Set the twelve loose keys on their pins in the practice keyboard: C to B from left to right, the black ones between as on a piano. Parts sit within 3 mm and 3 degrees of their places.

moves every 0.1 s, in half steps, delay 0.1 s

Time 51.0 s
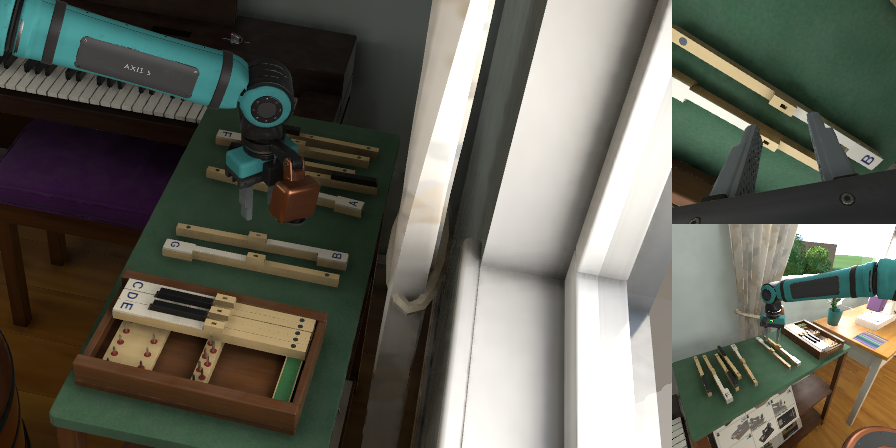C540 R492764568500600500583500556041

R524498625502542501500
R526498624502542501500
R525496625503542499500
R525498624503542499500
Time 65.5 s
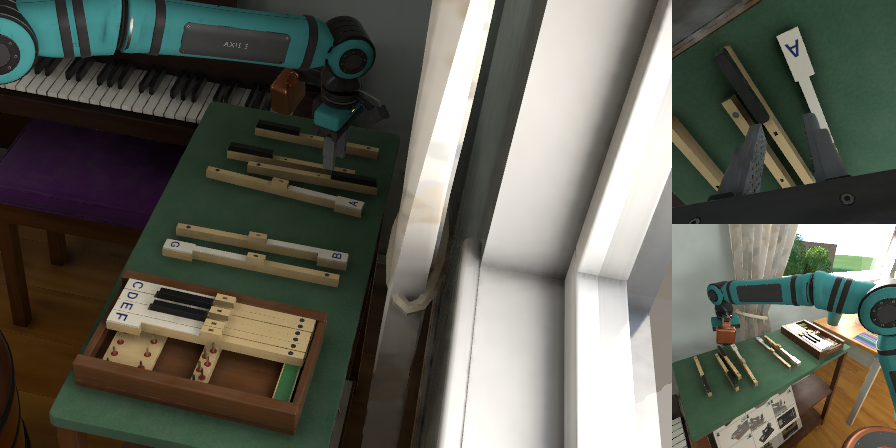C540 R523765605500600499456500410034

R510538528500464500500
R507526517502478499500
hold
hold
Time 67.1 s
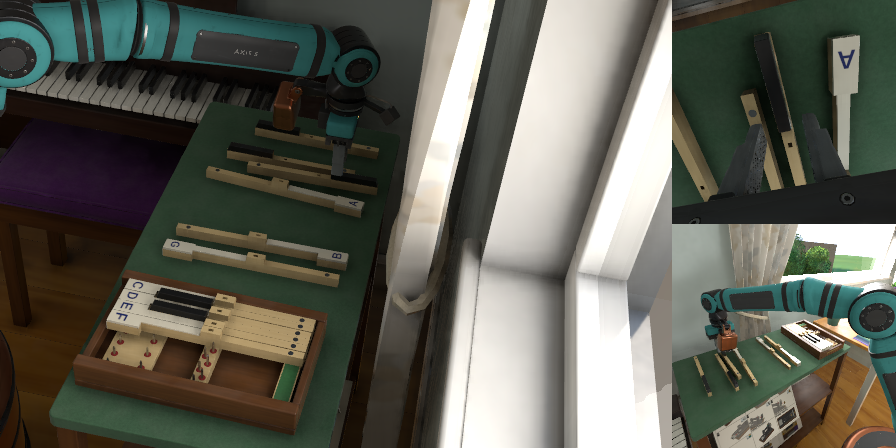C540 R526772611500600500483500401033

R498524500
R498520500
R498514498
hold
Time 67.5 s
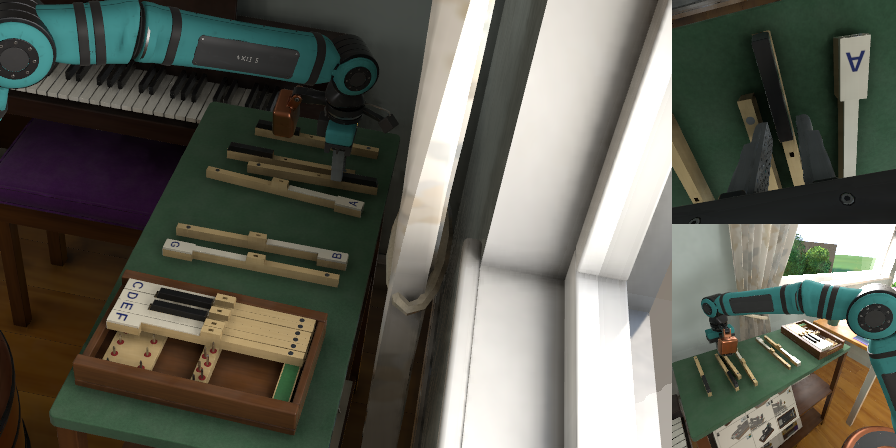C540 R526777611500600500483500401023

hold
R498496500
R498496500500500500477
hold
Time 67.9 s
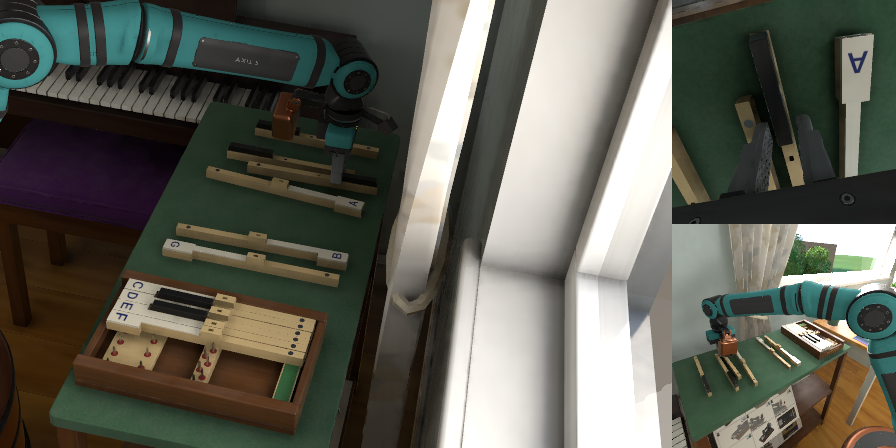C540 R526778611500600500483500401023

hold
hold
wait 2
R498480498
R498458498
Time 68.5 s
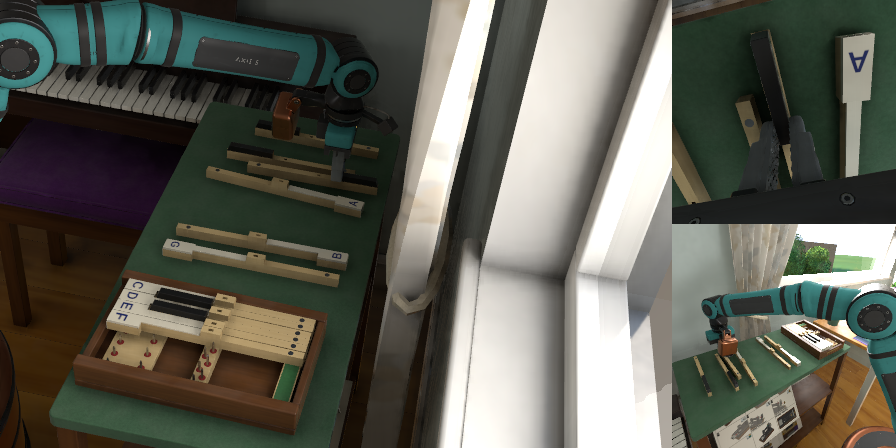C540 R526778611500600500483500401011

R497426494500504500500
R494406487500510500500
R484412470500524500500
R474434452500538500500
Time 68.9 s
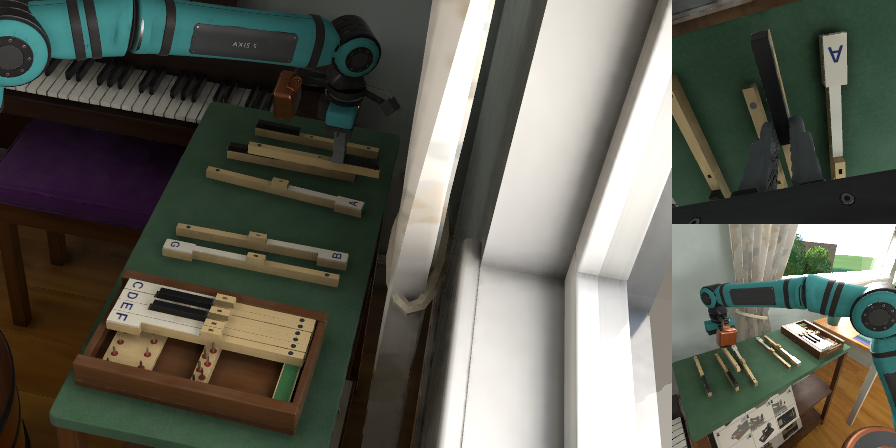C540 R525765610500600500479500402011

R464464431500554500500
R458484415500564500500
R453494407500572500500
R453496405500574500500
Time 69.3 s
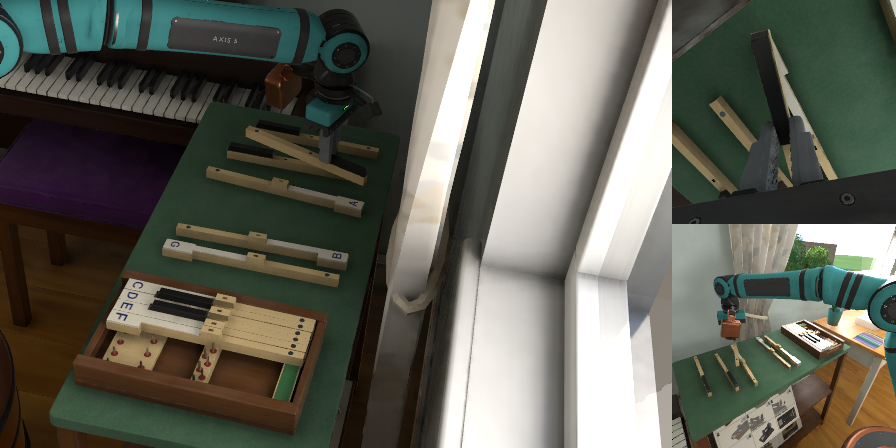C540 R520759599500600500450500413011

R451498404500576500500
R451498403500576500500
R450496406500576500500
R453496405500574500500
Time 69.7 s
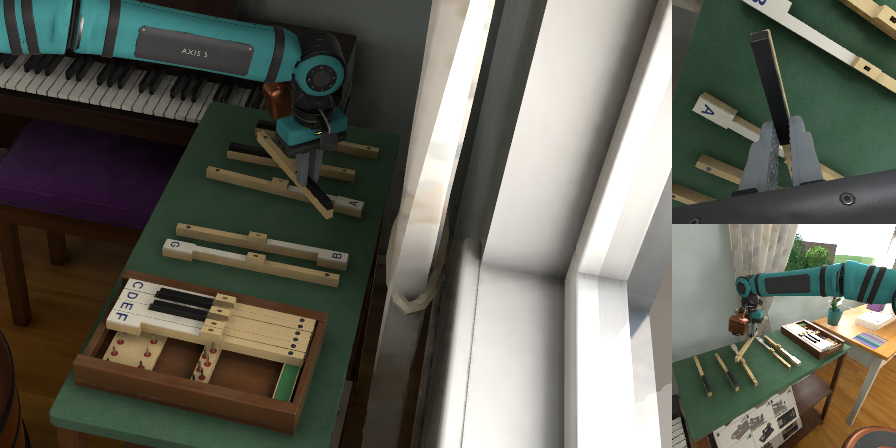C540 R510759579500600500412500453011

R451496405500574500500
R452498406500574500500
R452496406500576500500
R453496405500576500500
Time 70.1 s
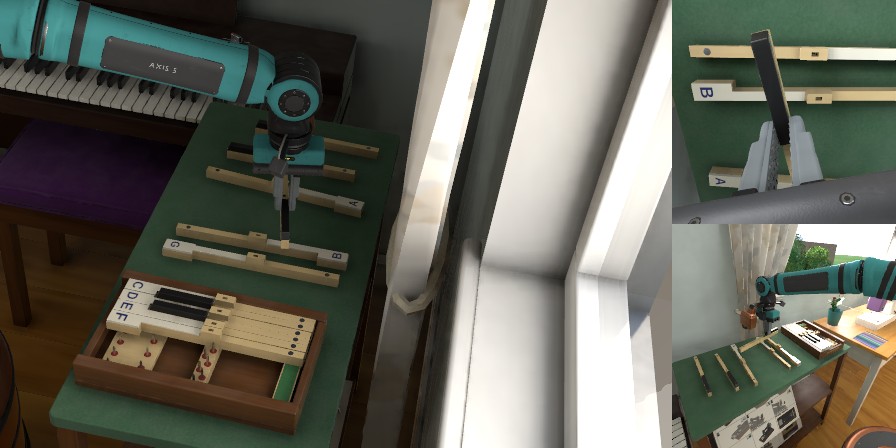C540 R502759563500600500400500495011

R451496405500576502500
R450496406498576500500
R451498407498574501500
R452498408498574501500
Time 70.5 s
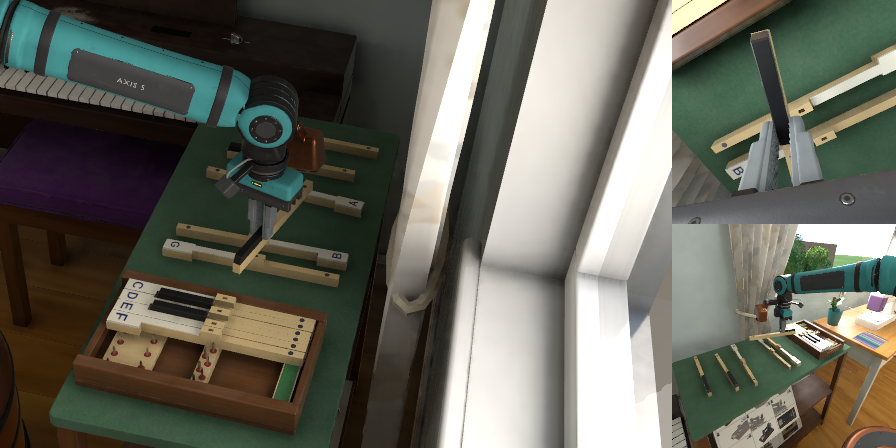C540 R492759543500600500413500550011

R453496406500574500500
R452496407500576500500
R451496406499576499500
R451498407497576500500
